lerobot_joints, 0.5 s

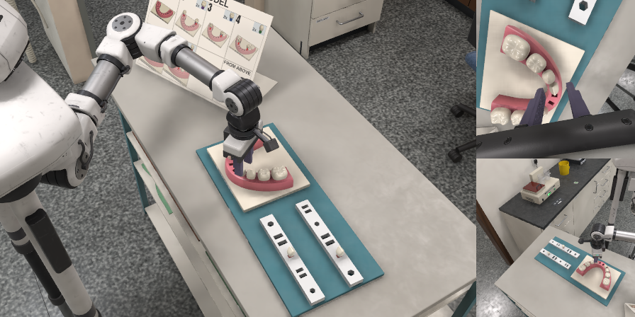R joints -32 102 83 120 76 90 -16, 594 -205 100, 0 0 -100, -96 -29 0, 36. Torso joints 635. Base. Camera -6 -826 1121, 45 48 -76, 72 -70 -1
{"j1.pos": -31.7, "j2.pos": 102.4, "j3.pos": 82.9, "j4.pos": 120.4, "j5.pos": 75.6, "j6.pos": 89.8, "j7.pos": -16.0, "grip.pos": 33, "t1.pos": 634.5, "forward.pos": 0.0, "left.pos": 0.0, "turn_left.pos": 0.0}

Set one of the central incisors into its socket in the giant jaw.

{"j1.pos": -14.4, "j2.pos": 103.2, "j3.pos": 84.1, "j4.pos": 112.9, "j5.pos": 75.4, "j6.pos": 90.4, "j7.pos": -9.4, "grip.pos": 33, "t1.pos": 634.5, "forward.pos": 0.0, "left.pos": 0.0, "turn_left.pos": 0.0}
